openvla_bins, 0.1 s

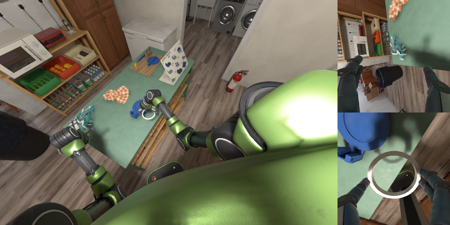R -166 6 920, 0 50 87, 99 -10 6, 105, tips 0 -60 146, 12 62 147, -12 61 147. L -545 109 709, -53 -25 81, 37 79 49, 126, tips 0 75 145, 12 -74 147, -12 -74 147. Base. Camera 945, 0 -50 -87

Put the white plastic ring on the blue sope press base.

128 128 128 128 128 128 182 128 128 128 128 128 128 128 128 128 128 128 128 128 128 128 255 128 128 128 128 128 128 128 128 128 143 109 135
